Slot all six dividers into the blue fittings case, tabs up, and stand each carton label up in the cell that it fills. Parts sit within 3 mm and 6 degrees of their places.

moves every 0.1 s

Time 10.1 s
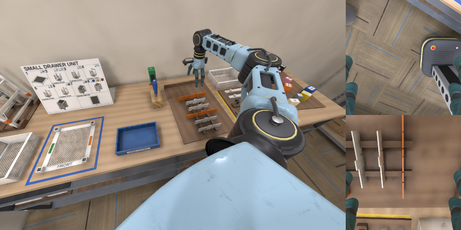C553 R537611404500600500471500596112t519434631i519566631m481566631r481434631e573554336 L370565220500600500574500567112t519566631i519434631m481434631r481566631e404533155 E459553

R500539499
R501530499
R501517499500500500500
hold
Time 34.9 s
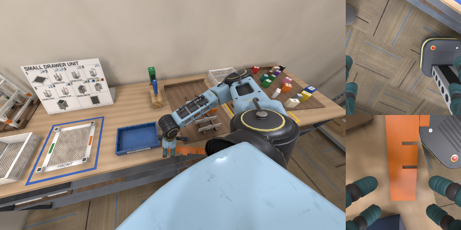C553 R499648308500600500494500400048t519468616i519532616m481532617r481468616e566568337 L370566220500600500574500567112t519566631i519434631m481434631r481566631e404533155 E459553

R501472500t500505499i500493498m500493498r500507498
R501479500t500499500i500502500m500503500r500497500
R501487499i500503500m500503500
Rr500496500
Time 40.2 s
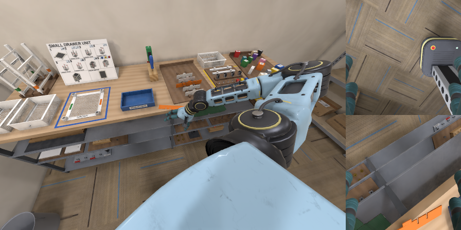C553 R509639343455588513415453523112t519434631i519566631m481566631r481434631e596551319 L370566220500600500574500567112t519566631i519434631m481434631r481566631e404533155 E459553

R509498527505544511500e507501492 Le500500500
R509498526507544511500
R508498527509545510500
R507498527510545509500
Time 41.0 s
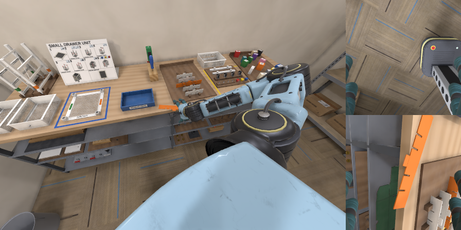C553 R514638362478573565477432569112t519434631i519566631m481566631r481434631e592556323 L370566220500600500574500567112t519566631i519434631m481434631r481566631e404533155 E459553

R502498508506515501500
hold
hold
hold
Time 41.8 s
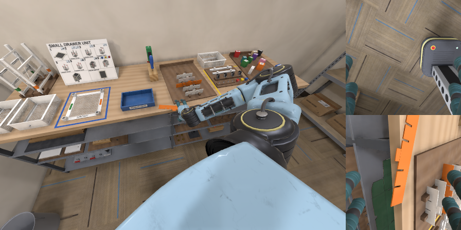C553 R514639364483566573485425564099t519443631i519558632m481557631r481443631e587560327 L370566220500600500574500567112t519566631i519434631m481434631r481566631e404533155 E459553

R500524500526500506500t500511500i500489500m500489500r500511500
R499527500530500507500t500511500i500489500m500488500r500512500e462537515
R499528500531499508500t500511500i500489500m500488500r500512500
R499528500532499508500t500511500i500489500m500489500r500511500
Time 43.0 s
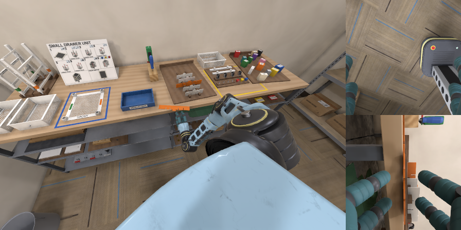C553 R514656366477500597500400500031t519478632i519525632m481523631r481478631e562590327 L370566220500600500574500567112t519566631i519434631m481434631r481566631e404533155 E459553

R501500499t500501500i500496500m500498500r500501500
hold
Rm500501500r500499500
R501500499
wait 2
R499500505
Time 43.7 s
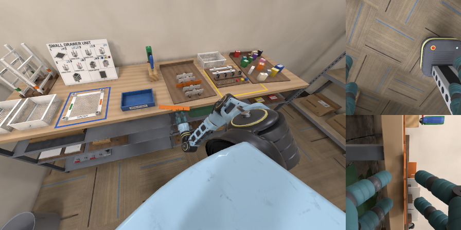C553 R514656366477500597500400500026t519479631i519521632m481521631r481479631e562590327 L370566220500600500574500567112t519566631i519434631m481434631r481566631e404533155 E459553

R498500511
R497499517
R497499518
R496499518
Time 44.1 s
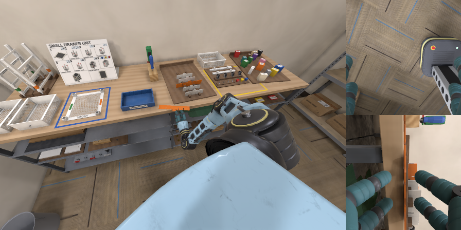C553 R513656371477500597500400500026t519479631i519521632m481521631r481479631e562590328 L370566220500600500574500567112t519566631i519434631m481434631r481566631e404533155 E459553

R497499516
R498499511
hold
hold
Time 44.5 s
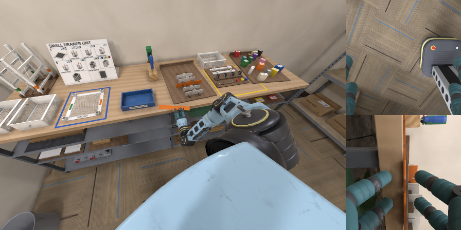C553 R512656375477500597500400500026t519479631i519521632m481521631r481479631e561590328 L370566220500600500574500567112t519566631i519434631m481434631r481566631e404533155 E459553

hold
hold
R500499501
R500499503
R500499505
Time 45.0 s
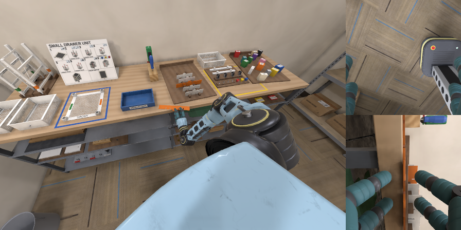C553 R512656376477500597500400500026t519479631i519521632m481521631r481479631e561589328 L370566220500600500574500567112t519566631i519434631m481434631r481566631e404533155 E459553

R499500506
R499500507
hold
hold
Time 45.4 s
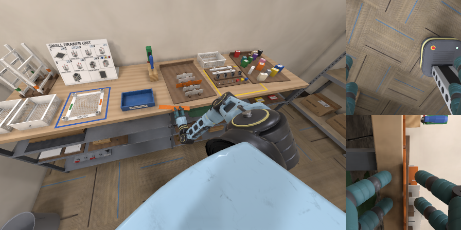C553 R511656378477500597500400500026t519479631i519521632m481521631r481479631e561589329 L370566220500600500574500567112t519566631i519434631m481434631r481566631e404533155 E459553

hold
R501499500
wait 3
Rt500505500i500495500m500496500r500504500
Rt500506500i500494500m500495500r500505500
Rt500506500i500494500m500495500r500505500
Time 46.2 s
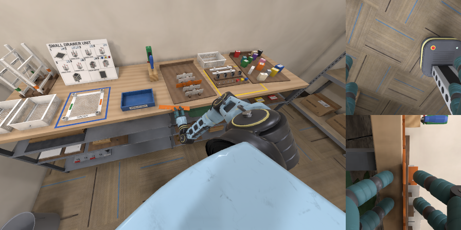C553 R511656378477500597500400500019t519482632i519518632m481519631r481481631e561589329 L370566220500600500574500567112t519566631i519434631m481434631r481566631e404533155 E459553

Rt500506500i500494500m500495500r500505500
Rt500506500i500494500m500495500r500505500
Rt500506500i500494500m500495500r500505500
Rt500506499i500494499m500495500r500505500
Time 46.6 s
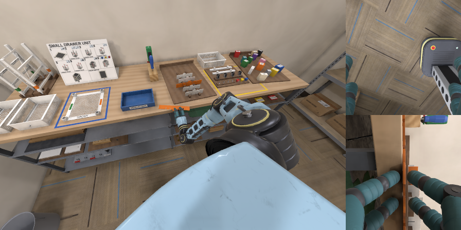C553 R511656378477500597500400500006t519489632i519511632m481513631r481487631e561589329 L370566220500600500574500567112t519566631i519434631m481434631r481566631e404533155 E459553

Rt500506499i500494499m500495500r500505500
Rt500505500i500499500m500495500r500505500
Rt500500499m500495500r500505500
Rt500499500i500499499m500499500r500505500
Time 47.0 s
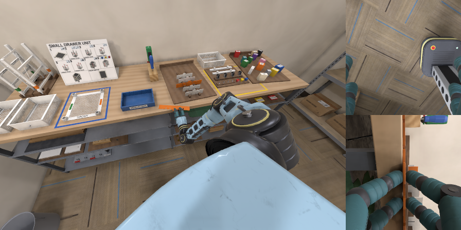C553 R511656378477500597500400500000t519493632i519509632m481509631r481491631e561589329 L370566220500600500574500567112t519566631i519434631m481434631r481566631e404533155 E459553

Rt500507497i500489495m500491496r500507496
Rt500514494i500480490m500482490r500516491
R500491500499500500500t500519490i500472484m500473484r500525484
R500480501497500499500i500473484m500474484
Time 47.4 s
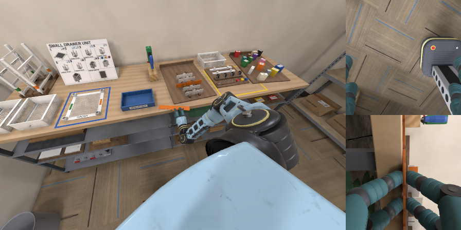C553 R511656378477500597500400500000t519494631i519508631m481508631r481494630e561589329 L370566220500600500574500567112t519566631i519434631m481434631r481566631e404533155 E459553

R500469504492500498500
R500462506486500497500m500475485e530459511
R499461508481500496500
R498463509478500495500
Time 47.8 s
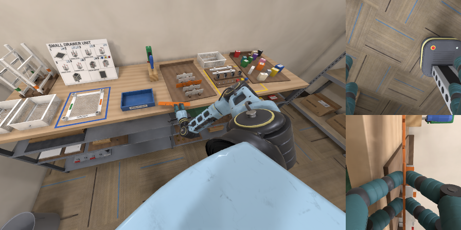C553 R511645380478515596496401514000t519495630i519508631m481507631r481494630e570576332 L370566220500600500574500567112t519566631i519434631m481434631r481566631e404533155 E459553

R498466510477500495500
R498468510477500495500
R498470510476499495500
R498473509476499495500
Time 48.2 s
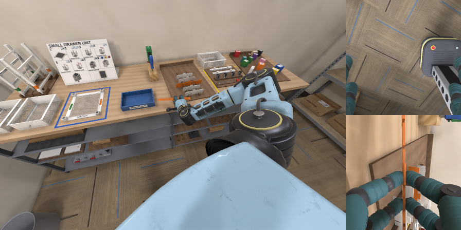C553 R510635383480542588490409541000t519495630i519508631m481507631r481494630e581564331 L370566220500600500574500567112t519566631i519434631m481434631r481566631e404533155 E459553

R498475508476499495500
R498477507476500495500
R497479507476500495500
R498481506475500495500
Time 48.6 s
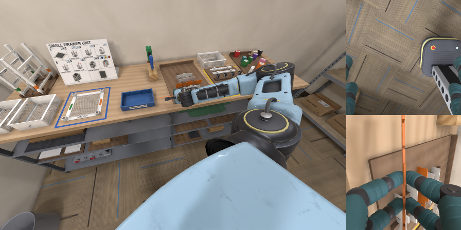C553 R509627386483566573484425564000t519495630i519508631m481507631r481494630e585557329 L370566220500600500574500567112t519566631i519434631m481434631r481566631e404533155 E459553

R498482506475500495500
R499483506475500495500
R499483505475500495500
R498484505475500495500
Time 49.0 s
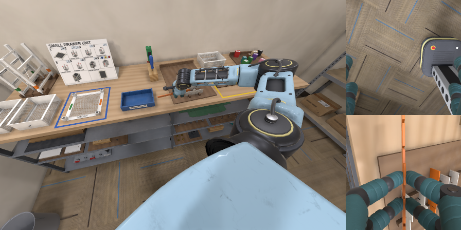C553 R509623388488583554481444581000t519495630i519508631m481507631r481494630e583555330 L370566220500600500574500567112t519566631i519434631m481434631r481566631e404533155 E459553

R498485505476500495500
R498486505476500495500i500473483r500523486
R498485505476500494500e470494517
R499485505475500494500
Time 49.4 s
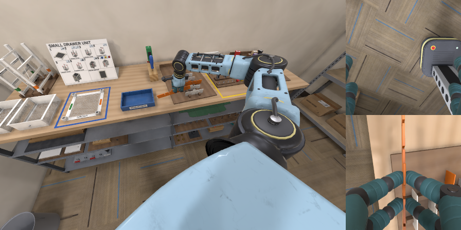C553 R508618389493596529478471593000t519495630i519508631m481507631r481494630e576554335 L370566220500600500574500567112t519566631i519434631m481434631r481566631e404533155 E459553

R499486504478500495500
R499489503481500496500
R499492502488500497500
hold
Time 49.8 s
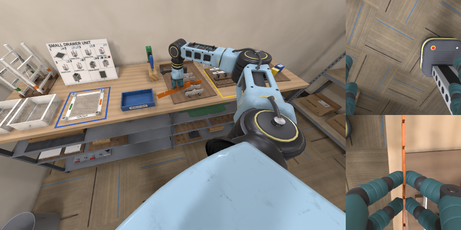C553 R508614390500600502477498597000t519495630i519508631m481507631r481494630e566553339 L370566220500600500574500567112t519566631i519434631m481434631r481566631e404533155 E459553

hold
R501499499500500500500
hold
hold
R501491499
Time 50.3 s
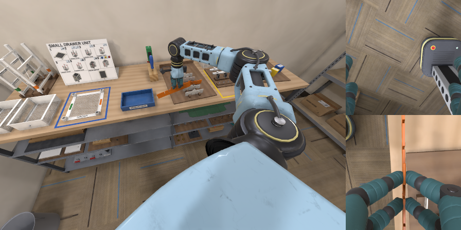C553 R508613390500600500477500597000t519495630i519508631m481507631r481494630e565553339 L370566220500600500574500567112t519566631i519434631m481434631r481566631e404533155 E459553

R501482499
R501476499
R501476499
R500483499
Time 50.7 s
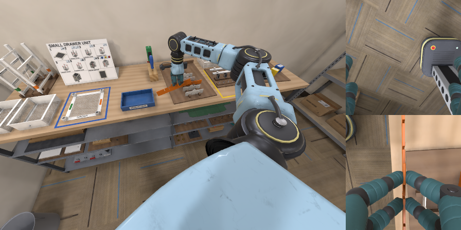C553 R508608390500600500477500597000t519495630i519508631m481507631r481494630e566551339 L370566220500600500574500567112t519566631i519434631m481434631r481566631e404533155 E459553

hold
hold
hold
hold
B502499500
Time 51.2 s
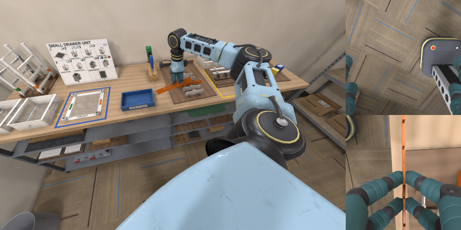C553 R508605390500600500477500597000t519495630i519508631m481507631r481494630e565551339 L370566220500600500574500567112t519566631i519434631m481434631r481566631e404533155 E459553

B509495500
R501500500t500517490i500472482m500476486r500522487 B518488500
R500502503499500500500 B528482499
B536477499
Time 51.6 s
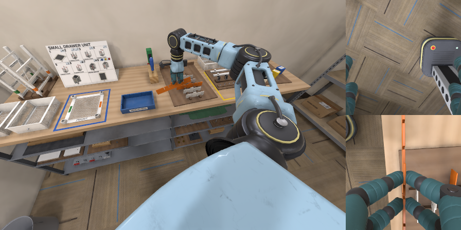C552 R508604391500600501477499597000t519495630i519508631m481507631r481494630e565551343 L370566221500600501574499567112t519566631i519434631m481434631r481566631e403533159 E459553

B543472499
B549469499
B553467499
B555465499
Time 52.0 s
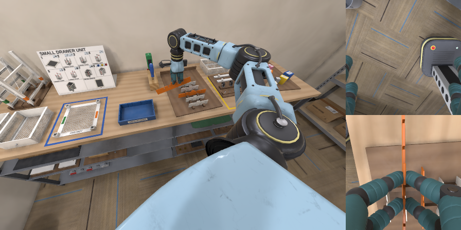C553 R508605390500600500477500597000t519495630i519508631m481507631r481494630e564551343 L370566220500600500574500567112t519566631i519434631m481434631r481566631e403533159 E459553

B555465499
B554466499
R502499498 B550468499
B545471500
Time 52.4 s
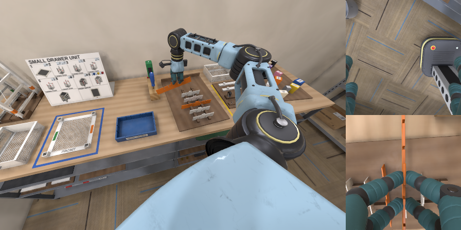C553 R508605390500600500477500597000t519495630i519508631m481507631r481494630e565551338 L370566220500600500574500567112t519566631i519434631m481434631r481566631e404533154 E459553

B538476500
B531481499
B522486499
B512492500
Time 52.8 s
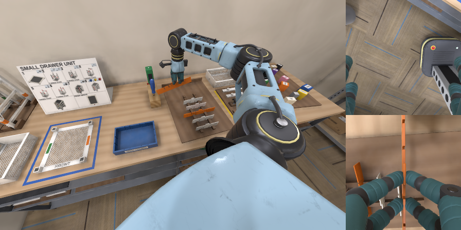C553 R508605389500600500477500597000t519495630i519508631m481507631r481494630e566551338 L371565220500600500574500567112t519566631i519434631m481434631r481566631e404534153 E459553

hold
hold
hold
hold
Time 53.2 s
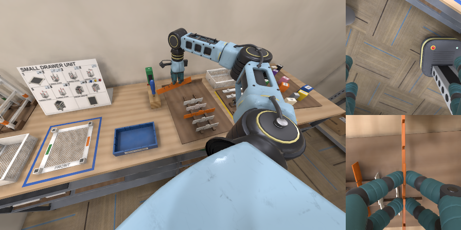C553 R508605390500600500477500597000t519495630i519508631m481507631r481494630e565551340 L370565220500600500574500567112t519566631i519434631m481434631r481566631e404534155 E459553

hold
hold
hold
hold
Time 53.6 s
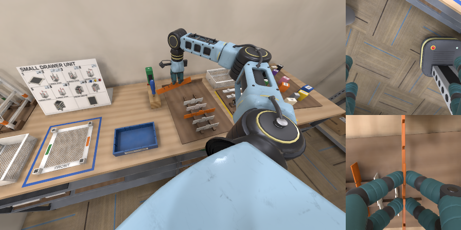C553 R508605390500600500477500597000t519495630i519508631m481507631r481494630e565551339 L370566220500600500574500567112t519566631i519434631m481434631r481566631e404533154 E459553

hold
hold
hold
R494499490500500501500
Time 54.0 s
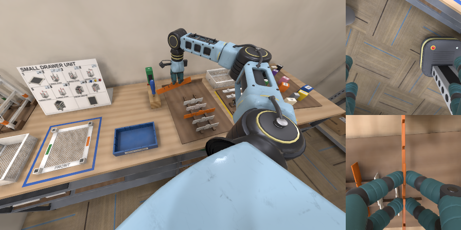C553 R508605390500600500477500597000t519495630i519508631m481507631r481494630e565551339 L370566220500600500574500567112t519566631i519434631m481434631r481566631e404533155 E459553

R486499478500500503500
R474498461500500505500
R465498448499500507500
R458499438499500508500
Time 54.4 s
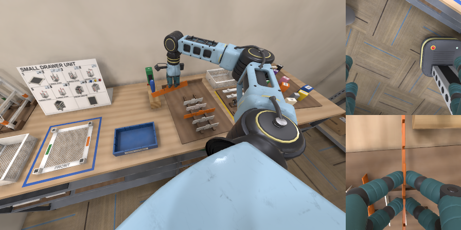C553 R500605379496600500477499597000t519495630i519508631m481507631r481494630e568551338 L370566220500600500574500567112t519566631i519434631m481434631r481566631e404533155 E459553

R455499434499500508500
R454500432498500509500e496501502
R454500432498499509500e490499504
R454499432498499509500
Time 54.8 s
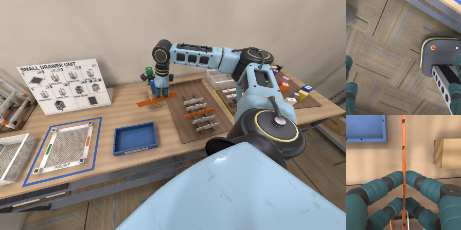C553 R487605360488599500477497597000t519495630i519508631m481507631r481494630e567552339 L370566220500600500574500567112t519566631i519434631m481434631r481566631e404533155 E459553

R454500432498499509500i500471481r500521488
R454502432498500509500
R455508433498500509500
R459523439498500509500e468509506
